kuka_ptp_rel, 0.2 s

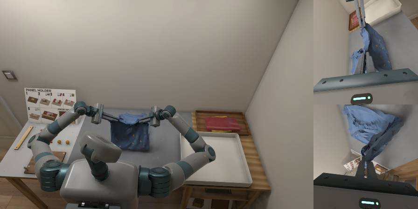R joints 51 43 -38 120 -98 74 -39, 590 -101 273, 26 71 -66, -93 0 -37, 8. L joints 54 42 -43 120 -99 71 -36, 590 80 273, 27 -71 -65, -93 0 -37, 6. Torso joints 741. Base. Camera -332 -239 1349, 71 3 -70, 5 -100 2

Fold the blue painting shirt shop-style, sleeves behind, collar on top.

R: PTP_REL {A1 -0.40, A2 0.43, A3 0.11, A4 1.16, A5 -0.14, A6 -0.14, A7 0.72}
R: GRIP(8.2)
L: PTP_REL {A1 -0.28, A2 0.37, A3 0.10, A4 1.16, A5 -0.20, A6 -0.02, A7 0.82}
L: GRIP(0.3)
SET_base({forward 6.8, left 0.0, turn_left 0.00})
